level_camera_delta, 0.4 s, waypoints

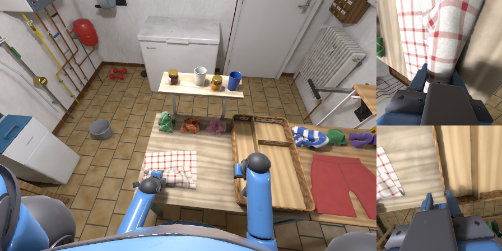R 239 746 251, 1 99 14, 99 0 -11, 34. L -151 887 290, 5 88 47, -9 48 -87, 55. Base. Head 6 54. Camera 918, 0 81 58, 100 0 0

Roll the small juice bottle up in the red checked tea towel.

R500500500 L501498508476500502495 B500500500
